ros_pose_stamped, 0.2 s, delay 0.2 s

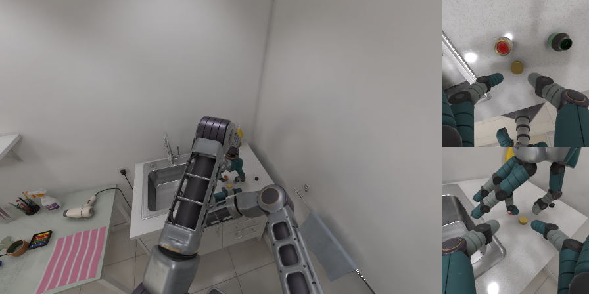R 639 390 122, 94 4 -34, 10 -98 15, 71, tips 0 -51 232, 37 164 207, 0 48 235, -37 164 207. L 774 355 77, -1 3 -100, 34 -94 -4, 55, tips 0 43 232, 37 -164 207, 0 -40 234, -37 -164 207. Camera 53 44 1055, 67 35 -65, 46 -89 0
right_pose: {position: {x: 0.6390, y: 0.3903, z: 0.1218}, orientation: {x: 0.814, y: 0.085, z: 0.573, w: 0.033}}
right_gripper: {position: 0.0710}
right_thumb: {thumb_x: 0.0000, thumb_y: -0.0511, thumb_z: 0.2316}
right_index: {index_x: 0.0368, index_y: 0.1644, index_z: 0.2066}
right_middle: {middle_x: 0.0000, middle_y: 0.0482, middle_z: 0.2345}
right_ring: {ring_x: -0.0368, ring_y: 0.1644, ring_z: 0.2066}
left_pose: {position: {x: 0.7744, y: 0.3554, z: 0.0769}, orientation: {x: -0.985, y: -0.172, z: 0.004, w: 0.018}}
left_gripper: {position: 0.0551}
left_thumb: {thumb_x: 0.0000, thumb_y: 0.0431, thumb_z: 0.2318}
left_index: {index_x: 0.0368, index_y: -0.1644, index_z: 0.2066}
left_middle: {middle_x: 0.0000, middle_y: -0.0402, middle_z: 0.2344}
left_ring: {ring_x: -0.0368, ring_y: -0.1644, ring_z: 0.2066}

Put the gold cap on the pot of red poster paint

right_pose: {position: {x: 0.6394, y: 0.3903, z: 0.1216}, orientation: {x: 0.814, y: 0.085, z: 0.573, w: 0.032}}
right_gripper: {position: 0.0708}
right_thumb: {thumb_x: 0.0000, thumb_y: -0.0516, thumb_z: 0.2313}
right_index: {index_x: 0.0369, index_y: 0.1642, index_z: 0.2074}
right_middle: {middle_x: 0.0000, middle_y: 0.0485, middle_z: 0.2346}
right_ring: {ring_x: -0.0369, ring_y: 0.1642, ring_z: 0.2074}
left_pose: {position: {x: 0.7792, y: 0.3530, z: 0.0404}, orientation: {x: -0.985, y: -0.172, z: 0.004, w: 0.018}}
left_gripper: {position: 0.0545}
left_thumb: {thumb_x: 0.0000, thumb_y: 0.0427, thumb_z: 0.2318}
left_index: {index_x: 0.0369, index_y: -0.1642, index_z: 0.2067}
left_middle: {middle_x: 0.0000, middle_y: -0.0398, middle_z: 0.2344}
left_ring: {ring_x: -0.0369, ring_y: -0.1642, ring_z: 0.2067}
